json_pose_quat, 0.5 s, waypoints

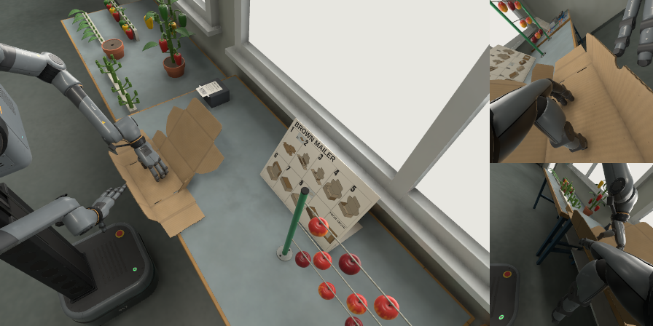R 200 -124 821, 7 6 -100, 62 78 9, 96, tips 17 -13 122, 33 143 97, 6 153 101, -23 155 80. L 417 -21 818, 1 -1 -100, -30 95 -1, 75, tips 16 1 123, 28 -90 125, 6 -92 124, -17 -93 121. Base. Camera 324 -862 1895, 34 50 -80, 84 -54 2
{"right": {"position": [0.200, -0.124, 0.821], "rotation": [0.021, 0.332, 0.942, 0.040], "gripper": 0.096, "thumb": [0.017, -0.013, 0.122], "index": [0.033, 0.143, 0.097], "middle": [0.006, 0.153, 0.101], "ring": [-0.023, 0.155, 0.080]}, "left": {"position": [0.417, -0.021, 0.818], "rotation": [0.003, -0.152, 0.988, -0.007], "gripper": 0.075, "thumb": [0.016, 0.001, 0.123], "index": [0.028, -0.090, 0.125], "middle": [0.006, -0.092, 0.124], "ring": [-0.017, -0.093, 0.121]}, "base": [0.000, 0.000, 0.000]}

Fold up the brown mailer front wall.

{"right": {"position": [0.191, -0.225, 0.809], "rotation": [-0.019, 0.333, 0.941, -0.051], "middle": [0.006, 0.152, 0.101], "ring": [-0.022, 0.147, 0.094]}, "left": {"position": [0.415, -0.019, 0.807], "rotation": [0.000, -0.152, 0.988, -0.008], "gripper": 0.072, "thumb": [0.017, -0.003, 0.124], "index": [0.028, -0.092, 0.125], "middle": [0.006, -0.091, 0.125], "ring": [-0.016, -0.093, 0.121]}}
